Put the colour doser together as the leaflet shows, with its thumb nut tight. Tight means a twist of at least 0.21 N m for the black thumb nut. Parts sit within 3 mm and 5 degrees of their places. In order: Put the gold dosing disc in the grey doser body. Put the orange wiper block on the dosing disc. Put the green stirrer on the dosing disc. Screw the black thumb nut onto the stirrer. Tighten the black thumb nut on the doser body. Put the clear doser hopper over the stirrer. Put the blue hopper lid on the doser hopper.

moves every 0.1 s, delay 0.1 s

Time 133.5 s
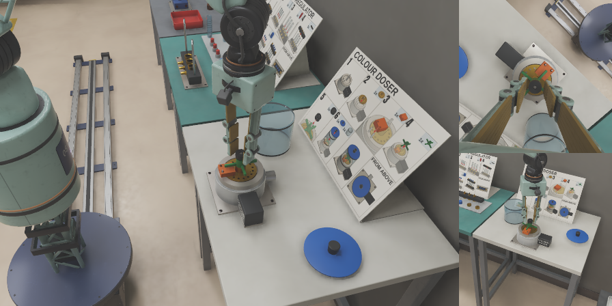C543 R508662425499600500417500556040e438483441

R500500500500459500500
R500499500500459500500
R500499500500458500500
R500500500500458500500
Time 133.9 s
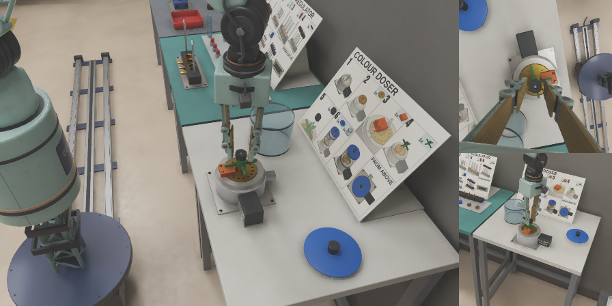C543 R508662425500600500400500498040e438482441

R500500500500458500500
R500500500500458500500
R500500500500458500500
R500500500500459500500
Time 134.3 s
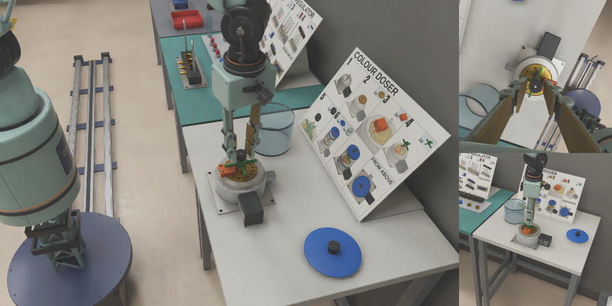C543 R508662425500600499420500441040e438483441

R500500500500465500500
R500500500500473500500
R500500500500484500500
hold
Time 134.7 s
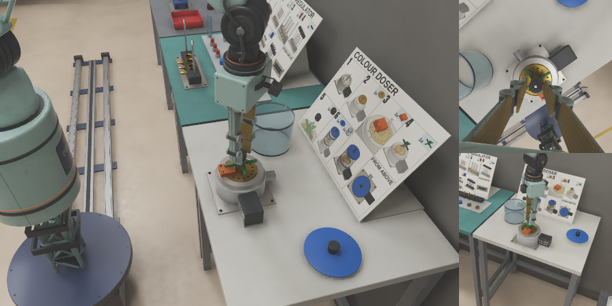C543 R508662425500600499455499411040e438483441

hold
hold
R500500500500501500460
hold
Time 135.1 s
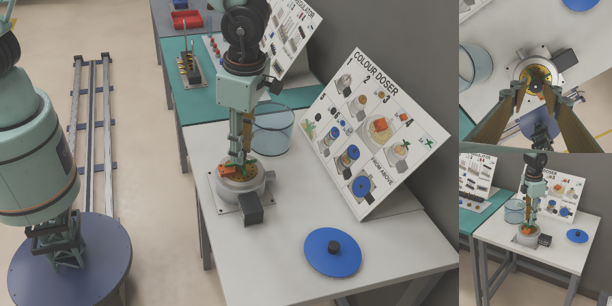C543 R507662425500600499457499410040e438483441

R500500500500500500500
hold
hold
hold
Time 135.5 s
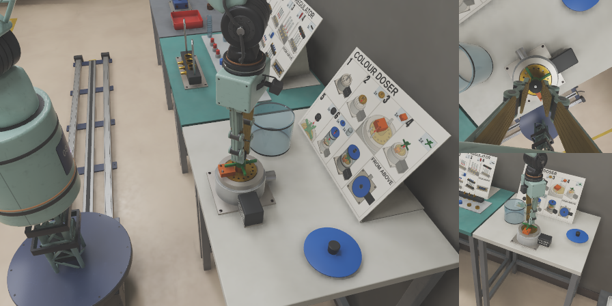C543 R507662425500600499457499410028e438483441

R500500500500501500500
R500500500500505500500
R500500500500510500500
R500500500500517500500
R500500500500523500500
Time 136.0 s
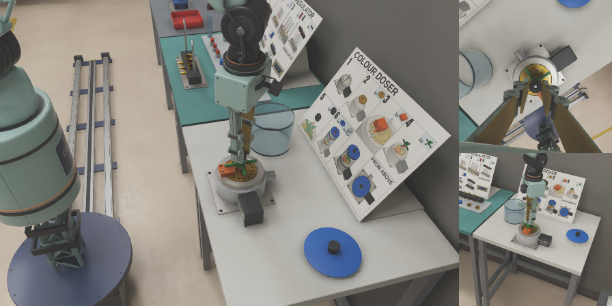C543 R507662425500600499444499417028e438483441

R500500500500530500500
R500500500500535500500
R500500500500537500500
R500500500500537500500
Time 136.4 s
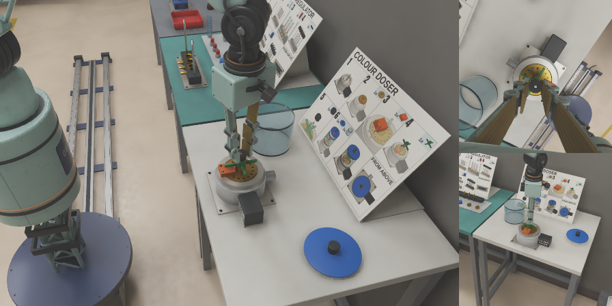C543 R508662425500600499412499452028e438483441

R500500500500538500500
R500500500500538500500
R500501500500537500500
R500501500500537500500
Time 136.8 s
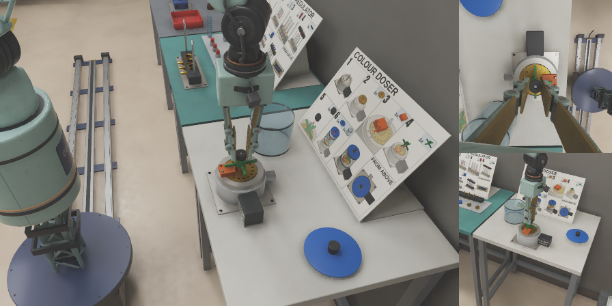C543 R508662425499600500400499505028e438483441

R500501500500538500500
R500500500500537500500
R500500500500532500500
R499500500500527500500
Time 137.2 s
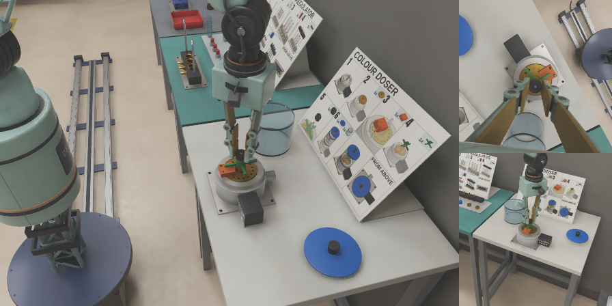C543 R508662425499600500416499554028e438483441

R499500500500520500500
R499500500500514500500
R499500500500508500500
hold
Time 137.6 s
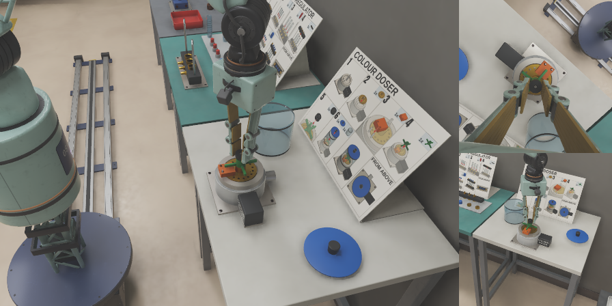C543 R508662425499600500430499571028e438483441

hold
R499500500500504500500
R499500500500510500500
R499500500500517500500
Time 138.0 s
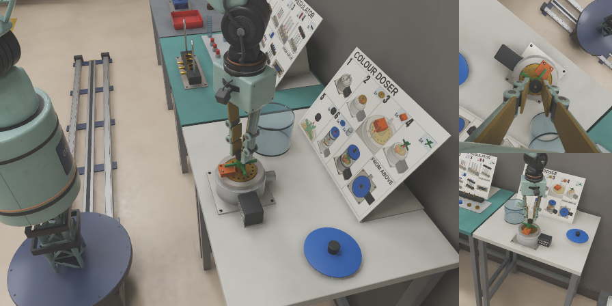C543 R509662425499600500436499577028e438483441

R499500500500523500500
R499500500500529500500
R499500501500534500500
R499500500500537500500
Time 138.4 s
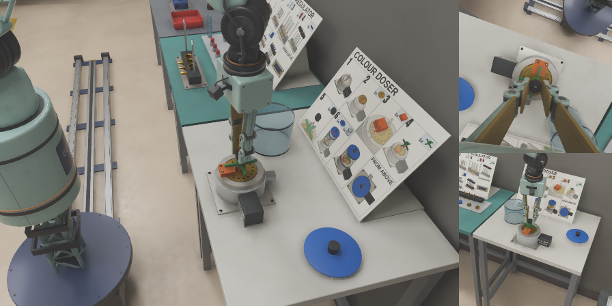C543 R509662425500600500471499596028e438483441

R499500500500538500500
R499500500500538501500
R499500501500537501500
R499500501500537500500
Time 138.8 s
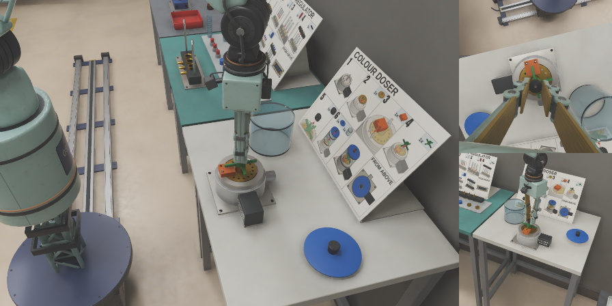C543 R509662425500600501526500597028e438483441

R499501501500537500500
R499501501500537500500
R499500501501537501500
R499500501501533500500
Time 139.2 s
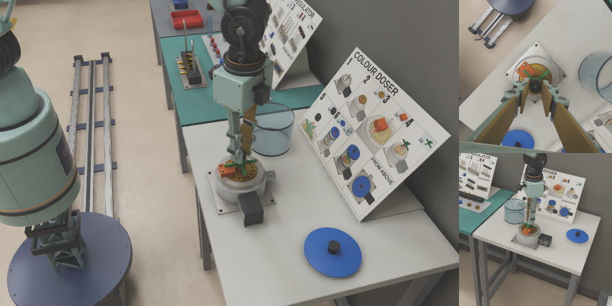C543 R509662424500600500572500569028e438483441

R499500501501527500500
R499500501500520500500
R500500501500514500500
R500500501500507500500
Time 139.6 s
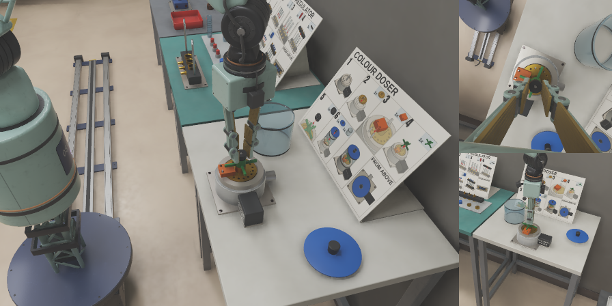C543 R509662424500600500590500543028e438483441

R500500501501502500500
hold
hold
R499500501500505500500
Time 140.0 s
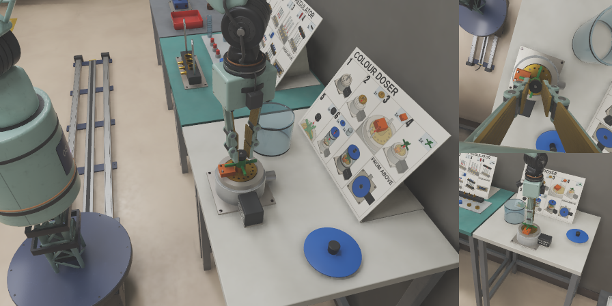C543 R509662424500600501591499541028e438483441

R499500501500511500500
R499500501500517500500
R500500501500522500500
R500500501500529500500
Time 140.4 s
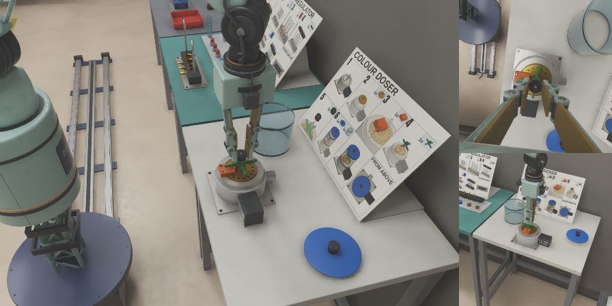C543 R508662424501600500598499519028e438483441

R500500501500535500500
R500500501501537500500
R500500501501537500500
R500500501500537500500
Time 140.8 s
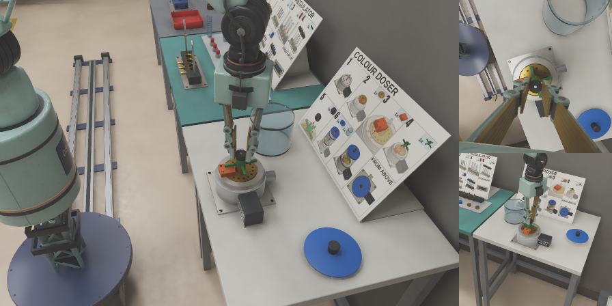C543 R508662424501600500594499467028e438483441

R500500501500538500500
R500500501500538500500
R500500501501537499500
R500500501500537500500
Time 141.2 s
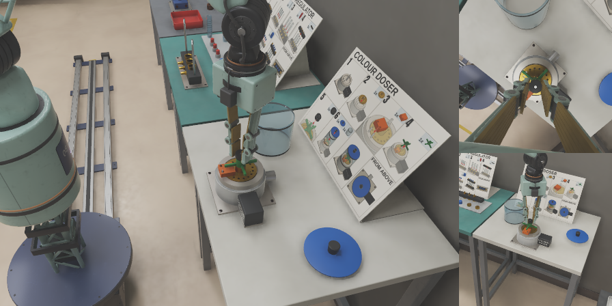C543 R508662424500600500563499423028e438483441

R500500501500537500500
R500500501500533500500
R500500501500527499500
R500500501500520499500
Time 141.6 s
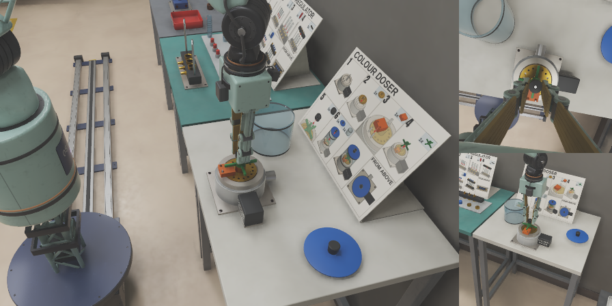C543 R508662424501600499521499402028e438483441

R500500500501514500500
R501500500501507500500
hold
R500500501500500500500
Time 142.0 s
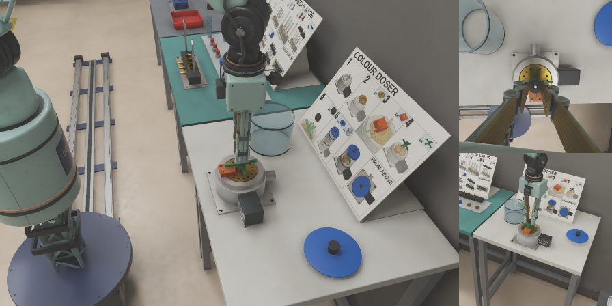C543 R508662424500600499507499400028e438483441

hold
hold
R500500500500500500514
R500500500500500500512
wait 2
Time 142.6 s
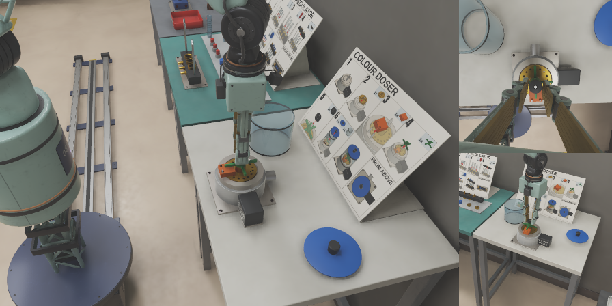C543 R508662425500600500507499400040e438483441

R500500500500498500500
R500500500500489500500
R500500500500478500500
R500500500500468500500
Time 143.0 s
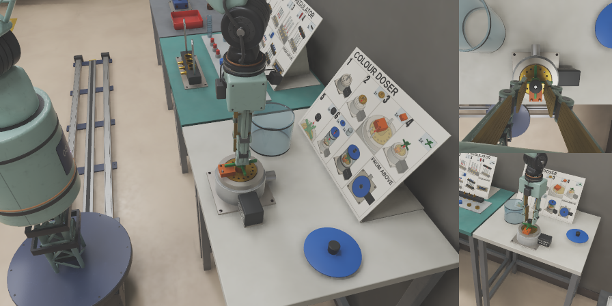C543 R508662424500600500518499402040e438483441

R500500500500462500500
R500500500500459500500
R500500500500458500500
R500500500500458500500
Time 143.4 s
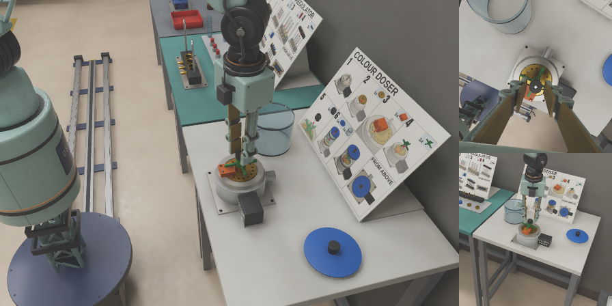C543 R508662424501600500567499426040e438483441

R500500500500459500500
R500500500500459500500
R500500500500459500500
R500500500500459500500
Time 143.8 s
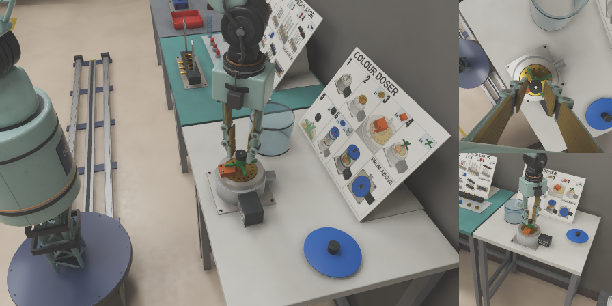C543 R508662424501600500597499477040e438483441

R500500500500459500500
R500500500500459500500
R500500500500459500500
R500500500500459500500
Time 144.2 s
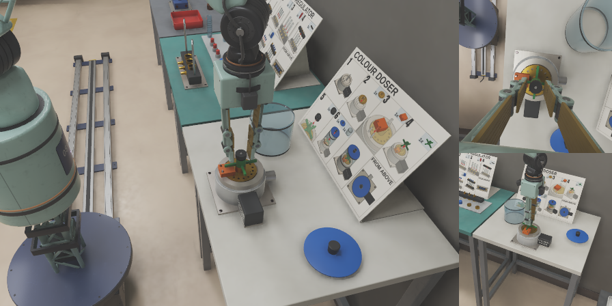C543 R508662424501600500593499536040e438483441

R501500500500459500500
R500500500500459500500
R500500500500459500500
R500500500500459500500
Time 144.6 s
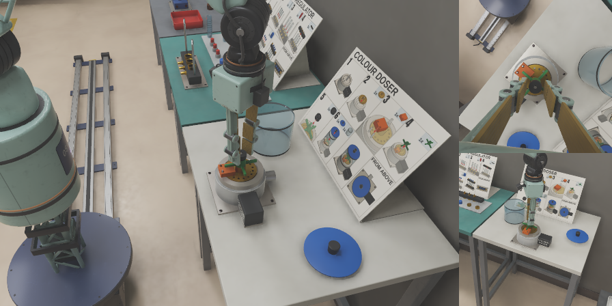C543 R508662425500600501556499583040e438483441

R500500500500458500500
R500500500500459500500
R500500500500459500500
R500500500500459500500
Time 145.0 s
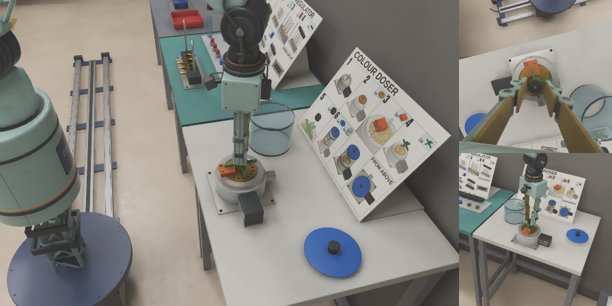C543 R509662425500600501499499600040e438483441

R500500500500459500500
R500499500500459500500
R500500500500459500500
R500500500500458500500
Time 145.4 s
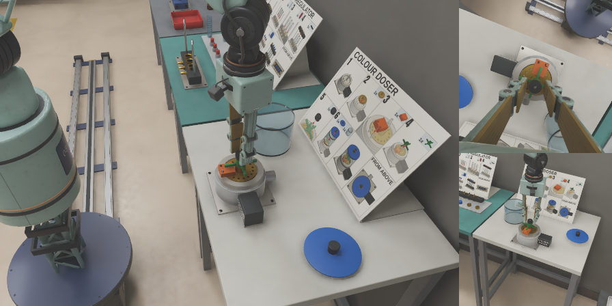C543 R508662425499600501443499582040e438483441

R500500500500458500500
R500500500500459500500
R500500500500459500500
R500500500500462500500
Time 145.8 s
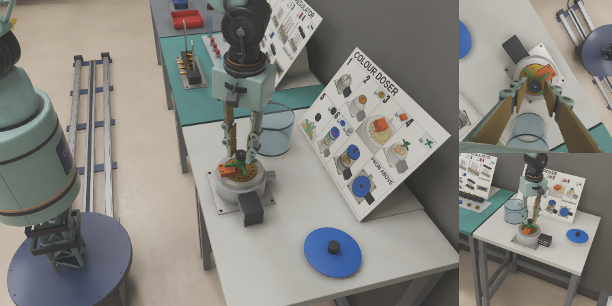C543 R508662425499600500406499535040e439483441

R500500500500467500500
R500500500500476500500
hold
hold
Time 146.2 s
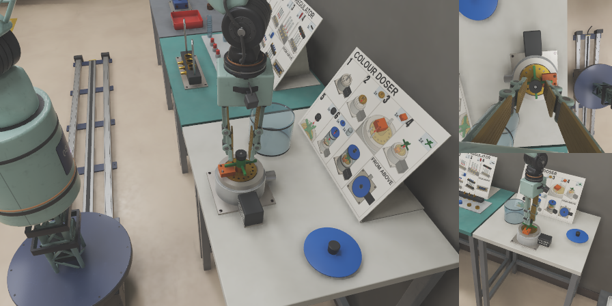C543 R508662425499600500400499492040e439483441

R500500500500500500500
hold
hold
R500500500500501500460
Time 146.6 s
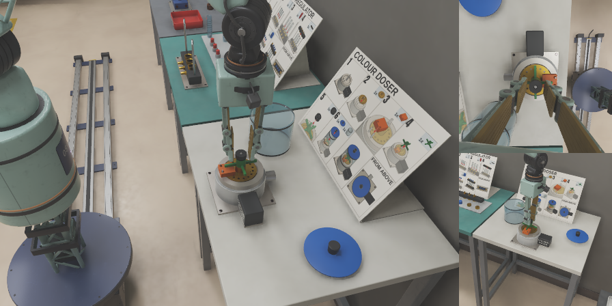C543 R508662425499600500400499492040e439483441

hold
hold
hold
hold
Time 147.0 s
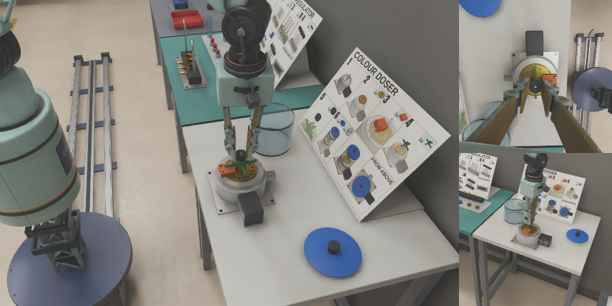C543 R508662425499600500400499493028e439483441

hold
R500500500500502500500
R500500500500506500500
R500500500500512500500
R500500500500518500500
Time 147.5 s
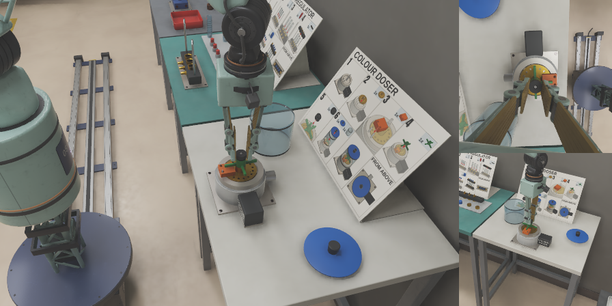C543 R508662425499600500400499499028e439483441

R500500500500523500500
R500500500500529500500
R500500500500533500500
R500500500500534500500
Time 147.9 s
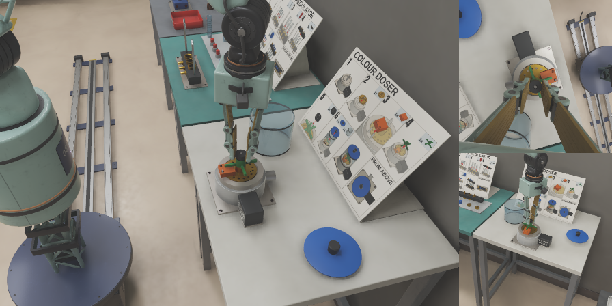C543 R508662425499600500406499535028e439483441

R500500500500534500500
R500500500500534500500
R500500500500534500500
R500500500500534500500
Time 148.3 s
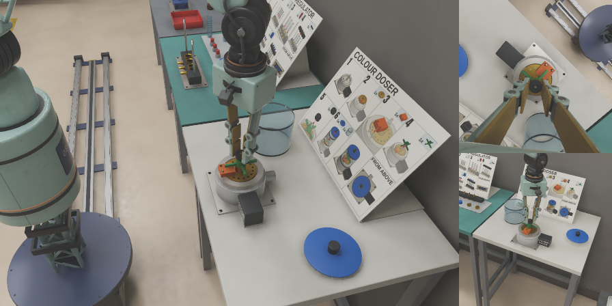C543 R508662425499600501434499575028e439483441

R500500500500534500500
R500500500500534500500
R500500500500532500500
R500500500500527500500
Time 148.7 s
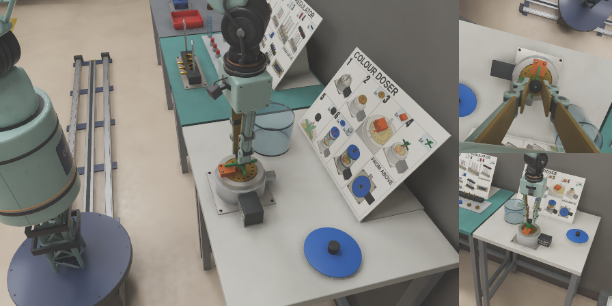C543 R509662425500600501478499598028e438483441

R499500500500521500500
R499500501500516500500
R499500501500511500500
hold
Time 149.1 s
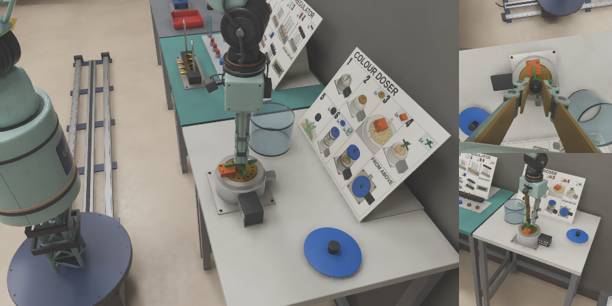C543 R509662425500600501507499600028e438483441

hold
hold
R500500500500504501500
R500500500500510501500
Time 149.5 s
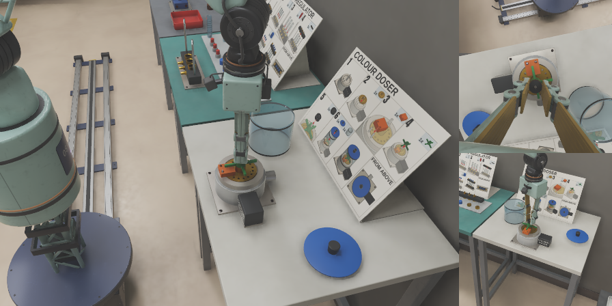C543 R509662425500600501511499599028e438483441

R500500501500516500500
R499500501500521500500
R499500501500526500500
R499500501500531500500
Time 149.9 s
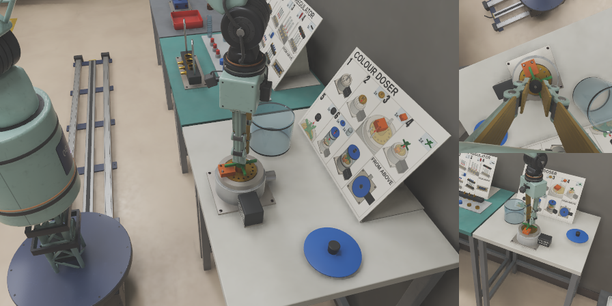C543 R509662425500600501536499593028e438483441

R499500501500534500500
R499500501500534500500
R500500501501534501500
R500500501501534500500
